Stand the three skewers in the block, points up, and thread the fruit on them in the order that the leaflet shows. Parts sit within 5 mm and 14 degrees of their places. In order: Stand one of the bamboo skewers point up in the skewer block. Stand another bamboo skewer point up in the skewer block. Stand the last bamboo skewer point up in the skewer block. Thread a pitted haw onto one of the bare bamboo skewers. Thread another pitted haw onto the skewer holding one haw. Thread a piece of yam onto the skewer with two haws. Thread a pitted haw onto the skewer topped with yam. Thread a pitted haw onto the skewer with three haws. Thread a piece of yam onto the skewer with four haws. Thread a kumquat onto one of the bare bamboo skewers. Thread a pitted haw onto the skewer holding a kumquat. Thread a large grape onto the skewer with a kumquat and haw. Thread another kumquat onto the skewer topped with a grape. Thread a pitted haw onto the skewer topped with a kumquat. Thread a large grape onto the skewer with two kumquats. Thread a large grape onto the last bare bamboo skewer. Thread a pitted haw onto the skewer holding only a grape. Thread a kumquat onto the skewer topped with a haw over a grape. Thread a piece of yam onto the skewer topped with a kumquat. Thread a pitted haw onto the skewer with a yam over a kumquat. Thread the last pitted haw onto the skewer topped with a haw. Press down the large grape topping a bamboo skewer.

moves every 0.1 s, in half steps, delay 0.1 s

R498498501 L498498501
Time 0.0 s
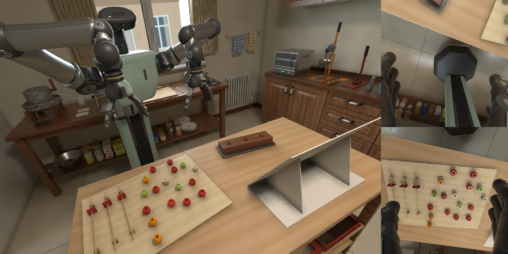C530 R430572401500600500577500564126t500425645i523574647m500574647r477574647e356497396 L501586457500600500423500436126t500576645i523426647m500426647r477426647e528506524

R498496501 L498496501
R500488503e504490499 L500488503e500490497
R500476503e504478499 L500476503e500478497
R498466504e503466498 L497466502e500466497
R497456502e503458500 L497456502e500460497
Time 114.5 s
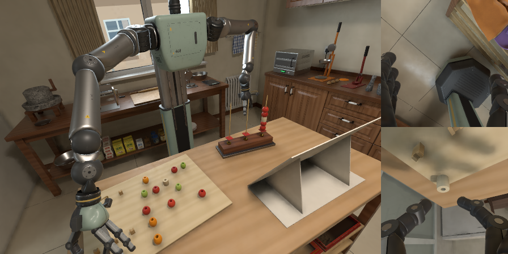C530 R419629306498584446600500497036t500472645i523603629m500526647r477603629e406526408 L594651552510599487454493411126t500576645i523426647m500426647r477426647e605515601

Re490512500 L498528501e500532500
Re493512500 L498522501e500524500
Re497510500 L500516500e502518499
hold
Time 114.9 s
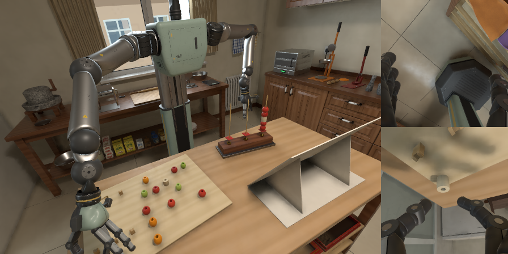C530 R419629306498584446600500497036t500472645i523603629m500526647r477603629e403528408 L594656552510599487454493411126t500576645i523426647m500426647r477426647e605521601

hold
hold
hold
R498506491
R498518481
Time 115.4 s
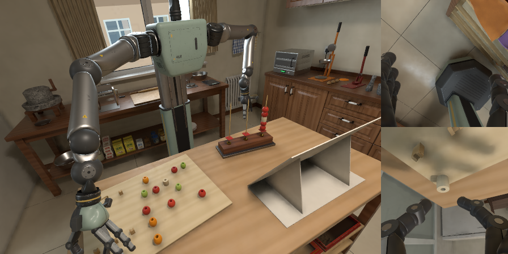C530 R419629306498584446600500497036t500472645i523603629m500526647r477603629e404529408 L594656552510599487454493411126t500576645i523426647m500426647r477426647e605521601

R500540477
R499554478t500502500m500498500
R499550488t500505500m500495500
R499534498t500509500m500495500
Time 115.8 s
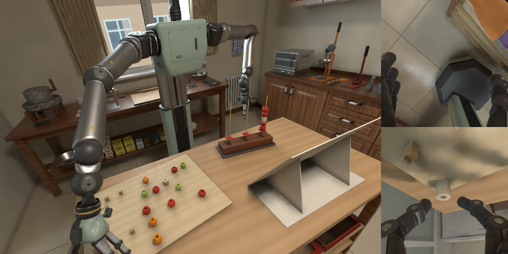C530 R419639301499584446600500498033t500473645i523603629m500524647r477603629e418541407 L594656552510599487454493411126t500576645i523426647m500426647r477426647e605521601

R497514502t500505500m500495500
R498502504t500505500m500495500
Rt500501500m500499500
Rt500504499i500497503m500494498r500497502
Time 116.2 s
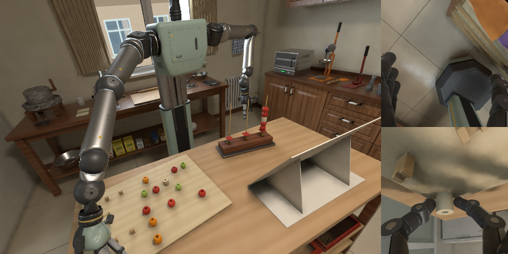C530 R419642301498584446600500497022t500479645i523603629m500519647r477603629e420544407 L594656552510599487454493411126t500576645i523426647m500426647r477426647e605521601

Rt500505499i500494505m500493498r500494505
Ri500494505r500494505
Ri500494505r500494505
R498494504i500494505r500494505
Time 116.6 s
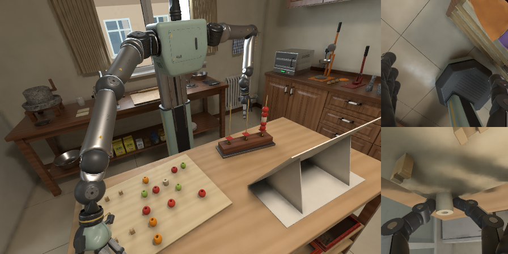C530 R419642301498584446600500497020t500480645i523598633m500518646r477597634e420544407 L594656552510599487454493411126t500576645i523426647m500426647r477426647e605521601

R502486506i500494505m500494498r500493505
R510472510i500497502
R528456527
R547442542i500501499r500497501
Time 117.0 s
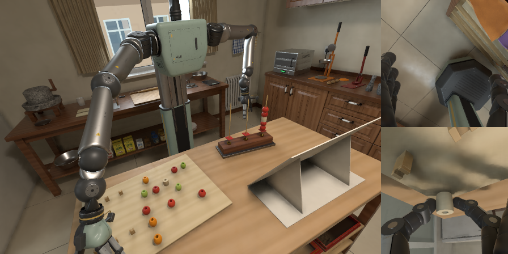C530 R422637303498584446600500497020t500481645i523590639m500518646r477590639e412536407 L594656552510599487454493411126t500576645i523426647m500426647r477426647e605521601

R562436556500498500500
R570440562500494500500r500498501e455446507
R576444568500490500500e462454509
R575448569502488499500e472466509
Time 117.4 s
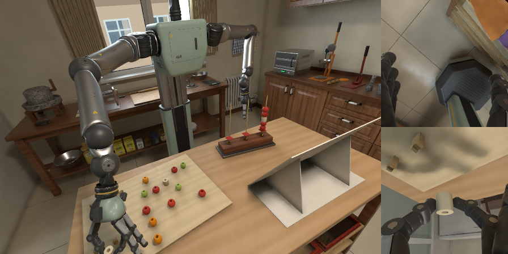C530 R435625314500583445600500500019t500481645i523590640m500518646r477588640e400524409 L594656552510599487454493411126t500576645i523426647m500426647r477426647e605521602

R574450567502484499500e474470509
R574452567500482500500e483476508
R574454572501482502500e488480504
R572454568502484499500e493480500
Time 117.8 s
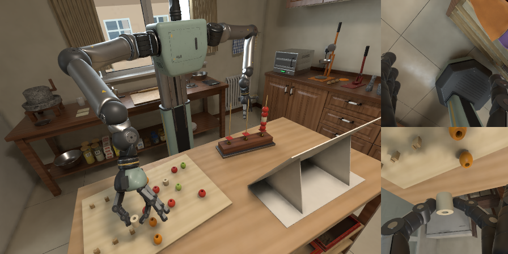C530 R453613331507584445599501514019t500481645i523590640m500518646r477587640e394518411 L594656552510599487454493411126t500576645i523426647m500426647r477426647e605521601

R576456570502482499500 L500500503
R573458570500482500500
R576458570500482500500
R575458569500482500500
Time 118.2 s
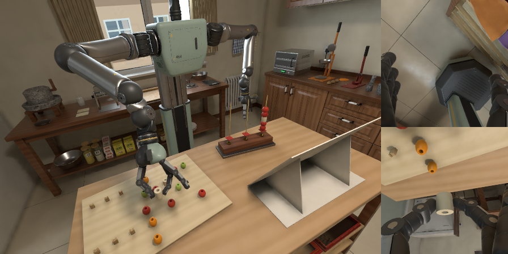C530 R467605344513583447597500525019t500481645i523590640m500518646r477587640e395515411 L594656552510599487454493411126t500576645i523426647m500426647r477426647e605521601

R576458570501482502500e530480487
R576460570503482500500e535474486
R576460568502482499500
R579460571500482500500
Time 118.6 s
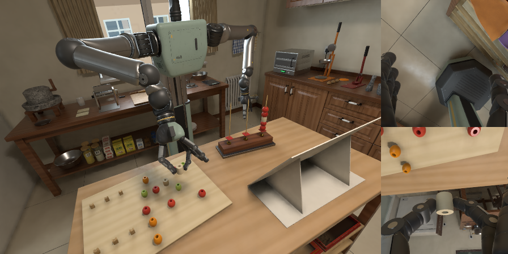C530 R484596359520584449593500538019t500481645i523590640m500518646r477587640e401510408 L594656552510599487454493411126t500576645i523426647m500426647r477426647e605521602

R580462572500482500500
R580462572500482500500
R576464573500482500500e564474484
R577464575500482500500e568470486
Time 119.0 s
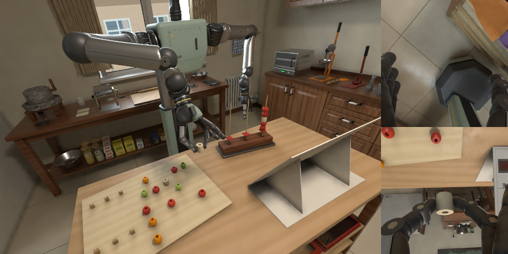C530 R504587376528584453586501552019t500481645i523590640m500518646r477587640e413506404 L594656552510599487454493411126t500576645i523426647m500426647r477426647e605521601

R574468572500482500500e570472490
R577468572502482499500
R576468570503482500500
R578468574500482500500
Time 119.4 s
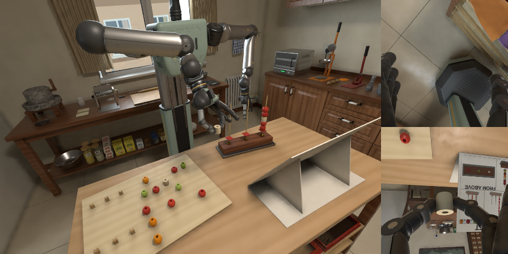C530 R522581392534584458578500563019t500481645i523590640m500518646r477587640e429500403 L594656552510599487454493411126t500576645i523426647m500426647r477426647e605521601

R576472573500482500500
R578472574500482500500e582474508
R577472572500482500500e584474514
R577472572500482500500e580480517
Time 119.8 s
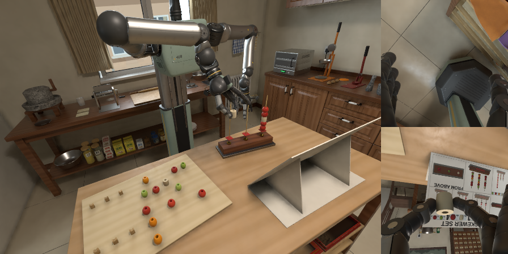C530 R537575406539584462570501572019t500481645i523590640m500518646r477587640e447495405 L595656552510599487454493411126t500576645i523426647m500426647r477426647e605521601

R577478572502482499500e579486521
R577480572500482497500
R576484573500484500500
R580484575500486500500
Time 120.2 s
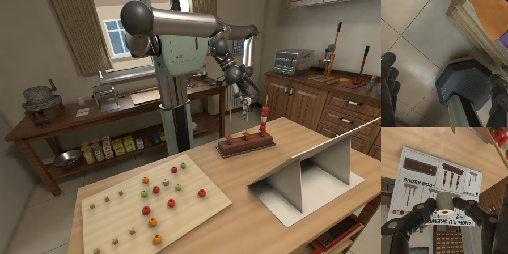C530 R557571424544584468559501581019t500481645i523590640m500518646r477587640e465492410 L594656552510599487454493411126t500576645i523426647m500426647r477426647e605521601

R581488574502488499500
R578490574500490497500e583494547
R575496569e584494554
R567500562
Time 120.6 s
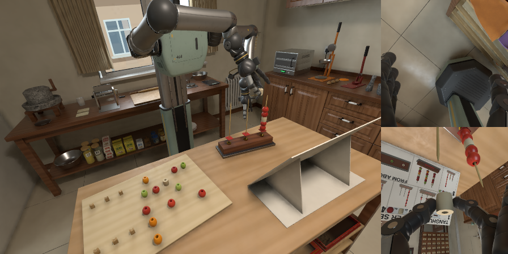C530 R573569438546584471553500585019t500481645i523590640m500518646r477587640e483491420 L595656552510599487454493411126t500576645i523426647m500426647r477426647e605521601

R545502546500498500500
R525500529
R510500513
hold
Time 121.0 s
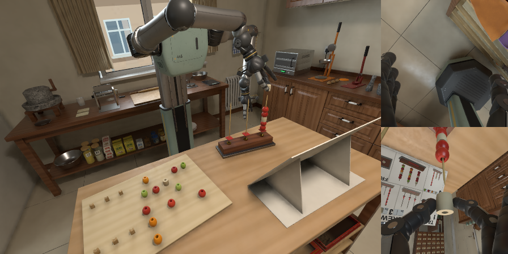C530 R583570447546584471552501585019t500481645i523590640m500518646r477587640e491492426 L595656552510599487454493411126t500576645i523426647m500426647r477426647e605521601

R496498501
hold
hold
hold
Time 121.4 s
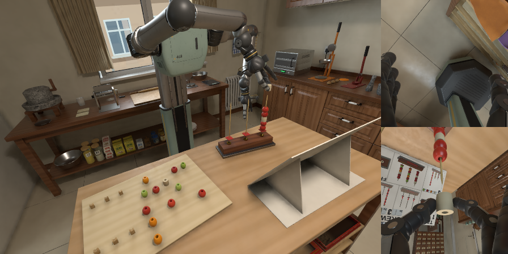C530 R583570447546584471552500585019t500481645i523590640m500518646r477587640e491492426 L595656552510599487454493411126t500576645i523426647m500426647r477426647e605521601

R496498501
hold
R494498499
hold
hold
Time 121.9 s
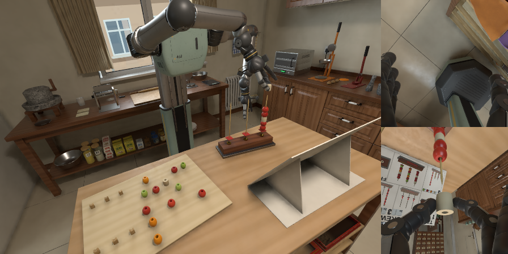C530 R582570447546584471552500585019t500481645i523590640m500518646r477587640e490492426 L595656552510599487454493411126t500576645i523426647m500426647r477426647e605521601

hold
R496508501
R497518500
R497526500
R497526500
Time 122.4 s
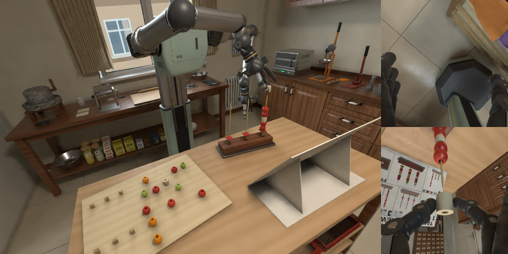C530 R582573446546584471552500585019t500481645i523590640m500518646r477587640e491494426 L595656552510599487454493411126t500576645i523426647m500426647r477426647e605521601

R496528501
R494528499
R494534499
R494538499
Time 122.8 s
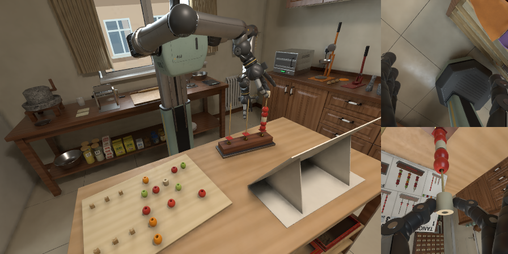C530 R582579446546584471552501585019t500481645i523590640m500518646r477587640e492498425 L595656552510599487454493411126t500576645i523426647m500426647r477426647e605521601

R494542499
R495540496i500503498m500496499e506520501
R496530501t500501500i500501499m500499500
R496518501t500499500i500501500m500501500
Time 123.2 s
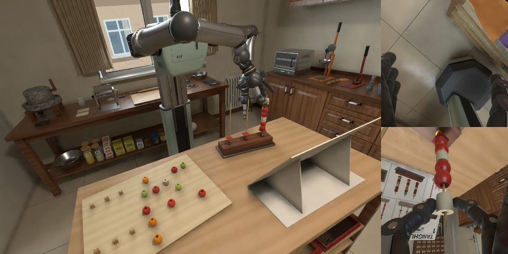C530 R582589446546584471552500585020t500481645i523591639m500518647r477587640e492503425 L595656552510599487454493411126t500576645i523426647m500426647r477426647e605521601

R497508502
Rt500499500i500499501m500501500
Rt500498500i500499501
Rt500497500m500503500
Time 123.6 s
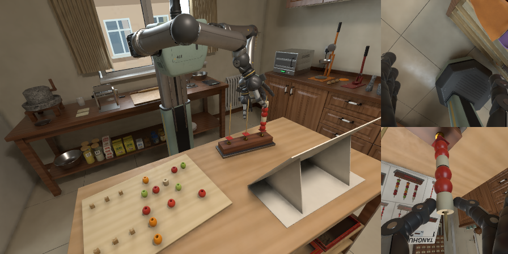C530 R582590446546584471552500585023t500479645i523590640m500520647r477587640e493504425 L595656552510599487454493411126t500576645i523426647m500426647r477426647e605521601

Rt500493500i500504497m500506500r500505497
R496496501i500506495m500506500r500510493
R490488500i500505496r500511492
R480474500i500510492r500510493
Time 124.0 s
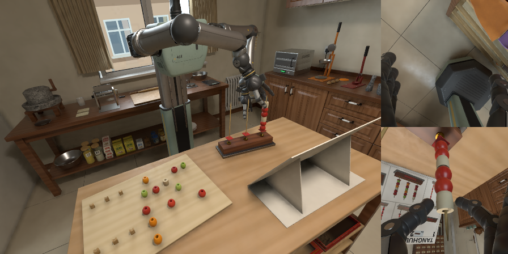C530 R581590446546584471552500585033t500474645i523591639m500525647r477593636e492503425 L595656552510599487454493411126t500576645i523426647m500426647r477426647e605521601

R462454499r500507495
R444438495t500499500i500508494m500501500r500504497
R427432483
R419436469500502500500i500504497r500501499e431456465
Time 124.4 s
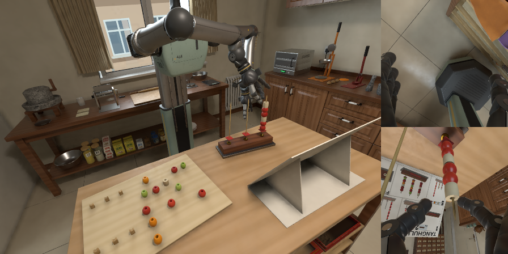C530 R573579445547584471552500585036t500472645i523597634m500526647r477602630e483496419 L595656552510599487454493411126t500576645i523426647m500426647r477426647e605521601

R417446453i500504496e419444469
R415456441e407444470
R415470434i500504496e400468468
R414484430500502500500i500502498e395494464
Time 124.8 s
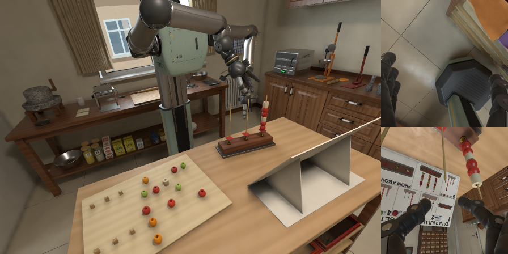C530 R555569434547584471553500585037t500472645i523598633m500527647r477601630e463486412 L595656552510599487454493411126t500576645i523426647m500426647r477426647e605521601

R414496427e393510468
R416504428501502502500
R414516430
R412524431500502500500i500505495
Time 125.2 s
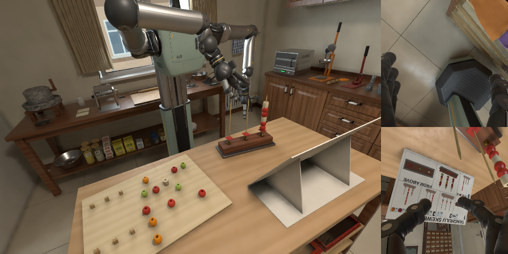C530 R537569418546584471554500584037t500472645i523597634m500527647r477601630e438490405 L594656552510599487454493411126t500576645i523426647m500426647r477426647e605521601

R412530434
R413534438
R415542444500502500500
R416546448
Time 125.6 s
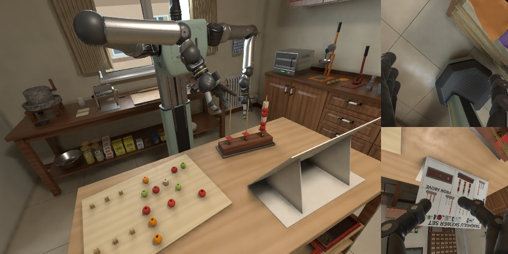C530 R519576404546584470555500584037t500472645i523598633m500527647r477601630e414500405 L594656552510599487454493411126t500576645i523426647m500426647r477426647e605521601

R417550453
R417554457500502500500
R417556463
R415558467498502501500
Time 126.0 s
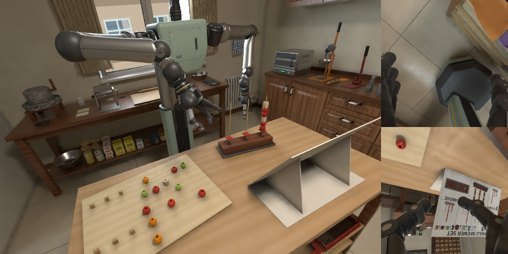C530 R501587394545584470556500583037t500472645i523598633m500527647r477601630e394510411 L594656552510599487454493411126t500576645i523426647m500426647r477426647e605521601

R412560474
R413562478500502500500
R412562484
R410562488
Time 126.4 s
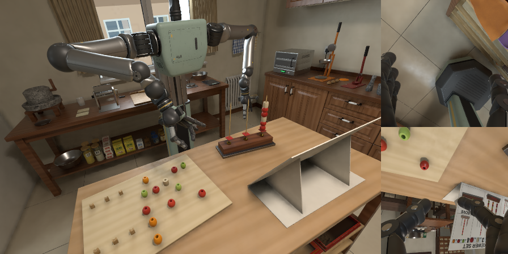C530 R483601388544584469557500582037t500472645i523598633m500527647r477601630e378517422 L594656552510599487454493411126t500576645i523426647m500426647r477426647e605521601

R410560493499502498500
R408560497
R407556503
R404556505500502500500
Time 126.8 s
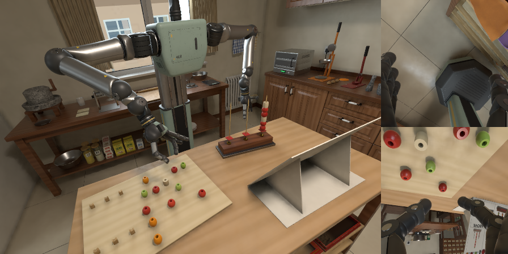C530 R460616387544584468557500582037t500472645i523598633m500527647r477601630e366520434 L594656552510599487454493411126t500576645i523426647m500426647r477426647e605521601

R404550510
R401546512e464498558
R405536514e466500558
R417524513
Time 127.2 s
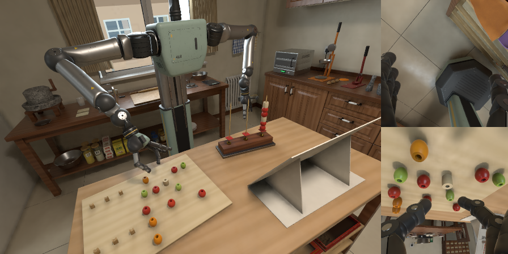C530 R442625388544584468558500581037t500472645i523598633m500527647r477601630e358520446 L594656552510599487454493411126t500576645i523426647m500426647r477426647e605521601

R437516513
R462508509
R482502503
hold
